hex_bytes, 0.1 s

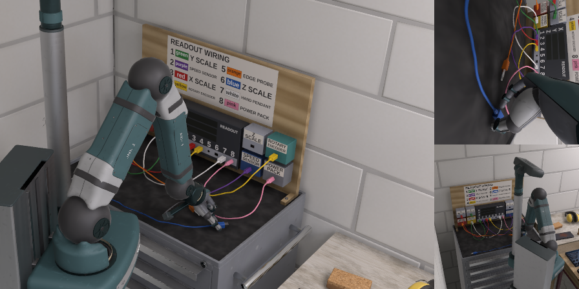R 71 1106 1571, 61 79 -1, -4 4 100, 19, tips 15 7 124, 21 43 118, 5 40 64. Base. Camera 1118, 3 48 88, 100 -6 0

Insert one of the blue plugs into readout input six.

8008008007F38087FDCDA800800800800800800800800800800800800
